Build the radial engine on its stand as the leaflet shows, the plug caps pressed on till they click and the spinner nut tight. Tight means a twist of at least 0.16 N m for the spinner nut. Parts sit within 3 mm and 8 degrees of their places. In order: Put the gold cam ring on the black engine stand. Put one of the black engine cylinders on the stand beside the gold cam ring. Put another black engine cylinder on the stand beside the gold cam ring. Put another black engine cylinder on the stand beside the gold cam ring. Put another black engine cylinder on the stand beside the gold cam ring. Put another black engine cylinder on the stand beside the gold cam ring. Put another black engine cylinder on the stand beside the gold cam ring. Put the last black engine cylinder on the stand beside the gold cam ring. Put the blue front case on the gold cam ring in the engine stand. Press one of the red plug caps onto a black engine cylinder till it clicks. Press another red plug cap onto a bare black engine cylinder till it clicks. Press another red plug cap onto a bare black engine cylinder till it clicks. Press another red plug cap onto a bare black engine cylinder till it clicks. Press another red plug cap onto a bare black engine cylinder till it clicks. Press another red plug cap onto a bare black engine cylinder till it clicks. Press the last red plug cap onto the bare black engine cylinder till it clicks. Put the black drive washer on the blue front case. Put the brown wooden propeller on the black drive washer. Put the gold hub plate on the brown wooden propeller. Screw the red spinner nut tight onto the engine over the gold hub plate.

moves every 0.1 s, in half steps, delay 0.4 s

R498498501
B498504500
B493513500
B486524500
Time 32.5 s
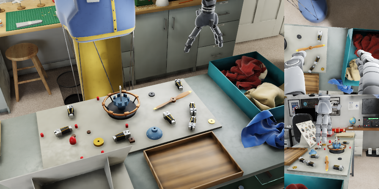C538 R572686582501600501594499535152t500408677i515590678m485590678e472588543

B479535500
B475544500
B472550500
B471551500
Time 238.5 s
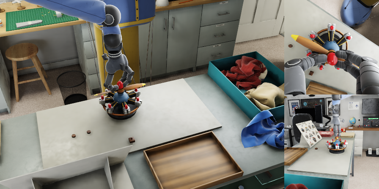C538 R469715537507600506581491558019t500477658i515519660m485519660e364596554

R505496505500588500500e492514500
R503496505500588500500
R503496505500588500500e505508497
R503496503500588500500
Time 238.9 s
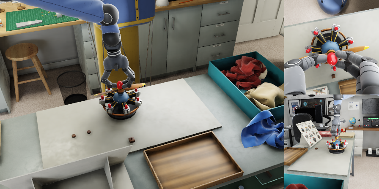C538 R469715537509600500599491492019t500477658i515519660m485519660e361600554

R503496503499588502500
R503496503499586502500e517506492
R503496503500570500500
R503496503500536500500
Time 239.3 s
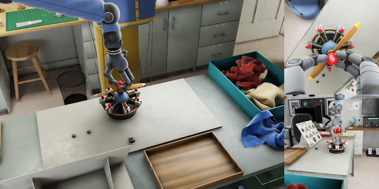C538 R470715537507600494572491432019t500478658i515519660m485519660e362601553

hold
hold
Rt500512494i500491495m500491496
R504496501t500504498i500496498m500496498e498492501
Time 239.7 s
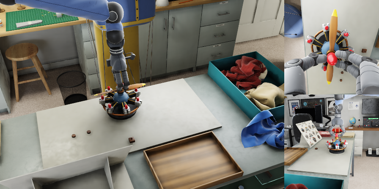C538 R470715537503600492531491405019t500478658i515519660m485519660e365602552

Rt500499500i500501500m500501500e506484502
Rt500498500i500502500m500502500
Rt500497500i500504500m500504500
hold
hold
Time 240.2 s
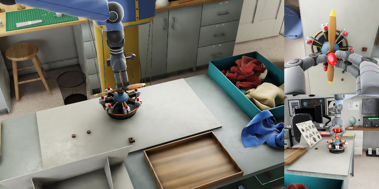C538 R470715537503600492531491405020t500477658i515519660m485519660e365600552

hold
R501496502500496500500e498496501
R501496502500470500500e497482505
R501498504500438500500
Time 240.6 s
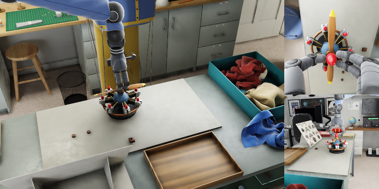C538 R470715537503600492531491405027t500474659i515522660m485523660e366599552

R499498504500424500500e483494508
R499498502500418500500i500501500
R499496502500414500500t500501500
R501496502500412500500e488496505
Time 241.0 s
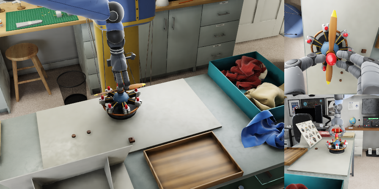C538 R470715537504600493547491412027t500473659i515523660m485523660e365597553

R501496502500410500500
R501496502500412500500e499490502
R502496501500414500500
R502498501500414500500
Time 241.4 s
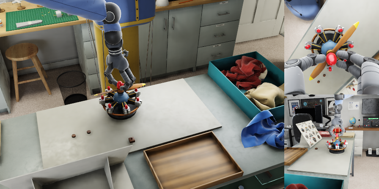C538 R470715537508600497590492457027t500474658i515523660m485523660e363595554

R501500502500414500500
R501496502500412500500
R501496502500410500500
R501496502500408500500
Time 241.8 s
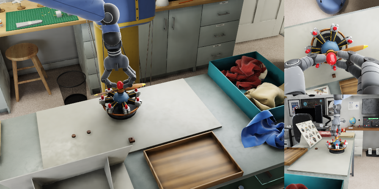C538 R470714537508600502597491523027t500474659i515524660m485523660e364593554

R501496502500406500500e526480497
R501496502500406500500
R501496502498404499500e534478497
R501498504498406501500
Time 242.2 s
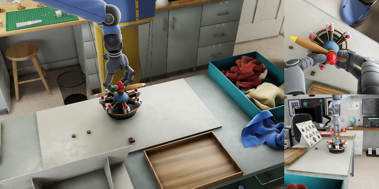C538 R470715537505600507560491579027t500474659i515524660m485523660e367591554

R501496504499404502500e534470499
R501498502500404500500
R503496503500404500500
R501496502500402500500e529474501
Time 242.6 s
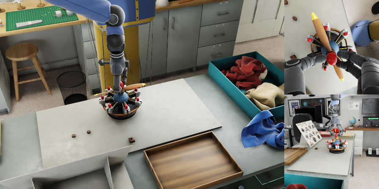C538 R470715536499600509492491599027t500474659i515524660m485523660e374585553

R501498502500402500500
R501496502498400499500e524474504
R501498504498400499500
R501498504500400500500e515476506
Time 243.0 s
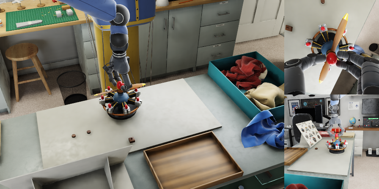C538 R470714536494600506427491568027t500474659i515524660m485523660e381578553

R501496502500400500500m500501500
R501496502500402500500
R501496502498404499500e502484509
R501496502498406499500
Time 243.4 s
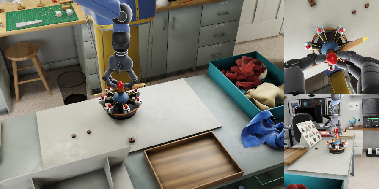C538 R470715537491600500400491498027t500474659i515524660m485523660e386572555

R501496502500404500500e494484509
R499496504500406500500t500502500i500498500m500499500
R501498504500434500500t500505500i500495500m500495500
R501498502500474500500t500501500
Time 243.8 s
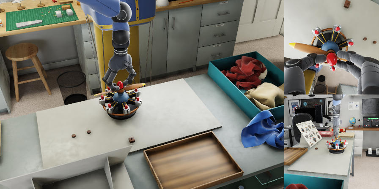C538 R471715537494600494429491430027t500474659i515524660m485524660e386567557

Rt500499500i500495500m500495500
Rt500500499i500498500m500499500
R501498502500528500500t500507497i500496498m500496498e483536487
R501498502500566500500t500513494i500492496m500492496
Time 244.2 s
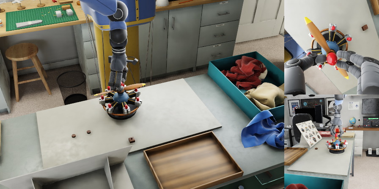C538 R470715537498600491478491403023t500476659i515521660m485522660e385565558

R499500502500588500500t500516492i500489494m500488494
R501498502500594500500
R501498502500596500500t500516492i500488494m500487494
R499498502500598500500e503524490
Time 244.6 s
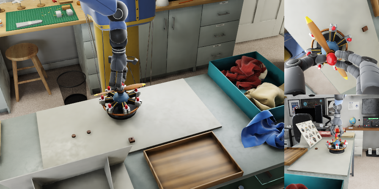C538 R471715537497600492463491407020t500477658i515518660m485520660e383569557

R499498502500598500500
R501498504500598500500
R501498504500600500500e488528492
R501498504500600500500
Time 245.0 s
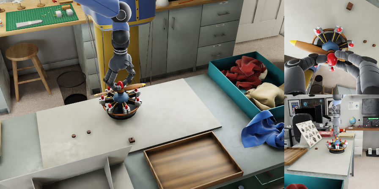C538 R471715536493600496411492455019t500477658i515518660m485520660e384574554

R501500504500598500500
R501500504500598500500e479534494
R501498504500598500500
R501498504500596500500
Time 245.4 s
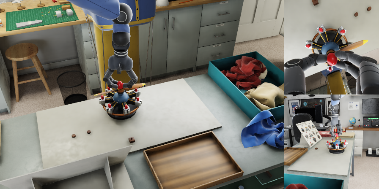C538 R470715536492600502405491529019t500477658i515518660m485520660e381580553

R503498505500594500500e473530499
R503498505500590500500
R505498505500588500500e474516503
R505498505499590502500e481512503
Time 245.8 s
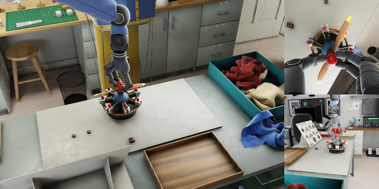C538 R470715536496600508451491587019t500478658i515518660m485520660e375587552

R505498505499592502500e479518503
R505498505498594499500
R505498505498592499500e474524503
R505498503500592500500
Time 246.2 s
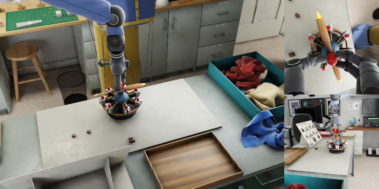C538 R469715536501600509518491598019t500478658i515518660m485520660e370590553

R505498503500590500500e479520503
R505498503500590500500
R505498503500592500500e485522500
R505498503500590500500e492516500
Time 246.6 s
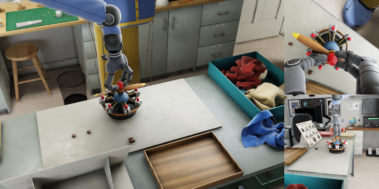C538 R469715537506600506578491562019t500477658i515518660m485520660e364594554

R505498503500590500500
R506498502500590500500e503512497
R506498502500588500500
R506498502500588500500e510508494
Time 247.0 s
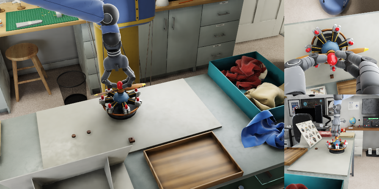C538 R469715537509600500600491497019t500477658i515518660m485520660e362598554

R504498501500588500500
R504498501500586500500
R504498501500558500500
R502498501500522500500
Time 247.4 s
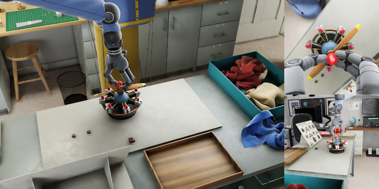C538 R470715537507600495575491434019t500477658i515518660m485520660e363599553

hold
R502498501
Rt500513494i500490495m500488494e502496501
Rt500505498i500496498m500495498
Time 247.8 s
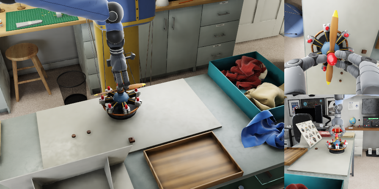C538 R470715537504600492533491406019t500477658i515518660m485520660e365601552

Rt500499500i500501500m500501500e503484503
Rt500498500i500502500m500502500
Rt500497500i500504500m500504500
Ri500504500
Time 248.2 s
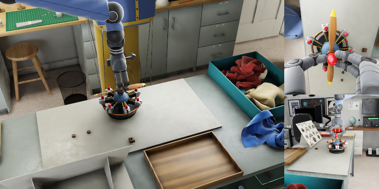C538 R470715537503600492532491406019t500477658i515518660m485520660e365600552

Rt500498500
hold
R501496504500498500500m500501500
R501496504500472500500i500501500e497482505
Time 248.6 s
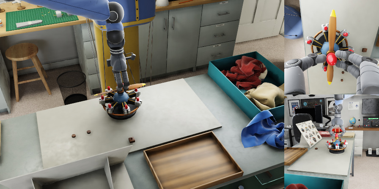C538 R470715537503600492533491406025t500474659i515520660m485522660e366598553

R501496502498440499500t500501500i500502500
R501496502498424499500t500502500
R499498502500420500500e490496506
R500498500500414500500
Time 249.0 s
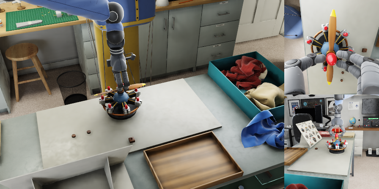C538 R470715537504600493536492407028t500473659i515522660m485524660e366596553

R501496502500414500500
R501498502500414500500
R501498502500414500500
R501496502500414500500
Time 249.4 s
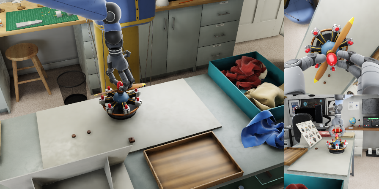C538 R470715537507600495582491443028t500474659i515524660m485524660e363594554

R501496502500412500500
R501498502500410500500t500501500e515488498
R501498502500408500500
R503496503498408499500
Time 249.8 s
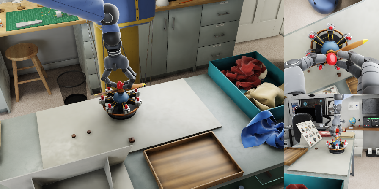C538 R470715537509600501599491505028t500474659i515524660m485524660e363593554

R501496502500408500500e526480497
R501496502499406502500
R503498503499406502500t500501499e535476495
R503496503500404500500
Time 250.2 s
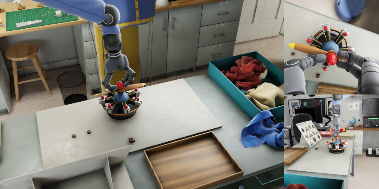C538 R469715537507600507573491568028t500474659i515524660m485524660e366590554

R501496502500404500500e532476498
R499498502498404499500
R501496502498406499500e533474501
R501496502500404500500
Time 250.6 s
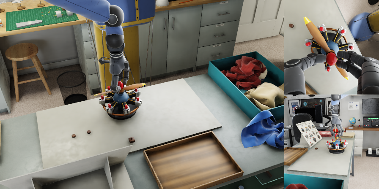C538 R470715536501600509510491599028t500474659i515524660m485524660e374584553

R501496502500402500500e531472502
R501498502498402499500
R501498502498402499500
R501496504499402502500e523476506
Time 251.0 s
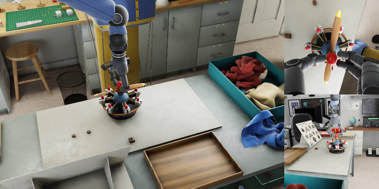C538 R470715536495600507441491580027t500475658i515524660m485524660e381578554

R501496504499402502500
R503496503500400500500t500500501e512476508
R501496502501402498500
R499496504500404500500e500480508
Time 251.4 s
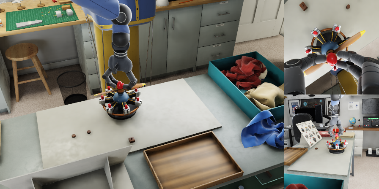C538 R470715536492600501402492517027t500475658i515524660m485524660e386571555

R499498502498404499500
R503496503498404499500e495484509
R499498504500406500500t500500499i500498500m500498500
R501496502500434500500i500495500m500495500
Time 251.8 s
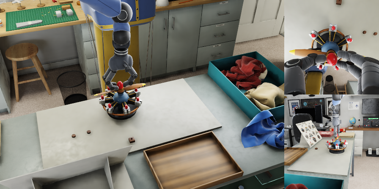C538 R471715537493600495417491445027t500475659i515524660m485524660e388566557

R501496502500474500500i500495500m500495500
Ri500495500m500495500
Ri500495500m500498500
R501498502500528500500t500504499i500498499m500497499e477542486
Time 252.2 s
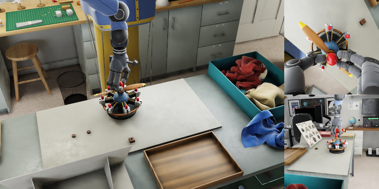C538 R470715537498600491473491404027t500474659i515523660m485523660e387562559

R501498502500566500500t500508497i500496497m500495497e458578472
R499500502500588500500t500511495i500493495m500491495
R499500502500596500500t500512494i500491495m500489494
R501498502499596502500t500514493i500490495m500488494
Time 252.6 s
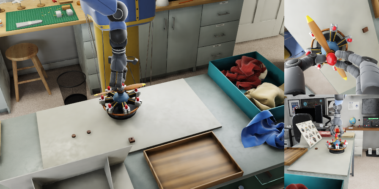C538 R471714537498600491475491403022t500474658i515518660m485520661e385565558

R501498504499596502500
R501498504500600500500t500513493e496526491
R499498504500600500500
R499498504498600499500
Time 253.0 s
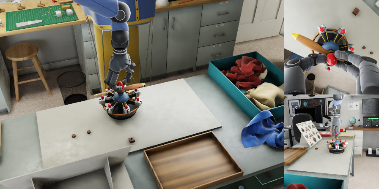C538 R471715536494600495421492439019t500477658i515517659m485519660e383575554

R501498504498598499500e485530494
R501498504500600500500
R501498504500598500500
R503498505500594500500e478528498
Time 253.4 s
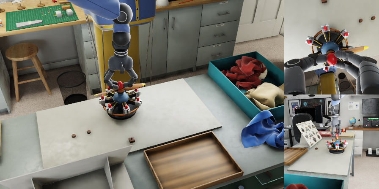C538 R470715536491600501401491510019t500477658i515517659m485519660e381581553

R503498505500590500500e485510502
R503498505500590500500
R503498505500592500500e475522501
R503498505500594500500
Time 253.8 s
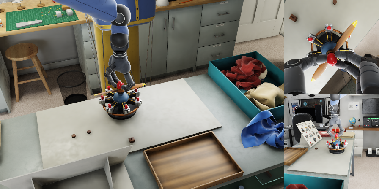C538 R470715536494600506435491575019t500477658i515517659m485519660e376586552

R503498505500594500500
R503498503500596500500e470530502
R503498503500594500500
R503498503500592500500e476522504
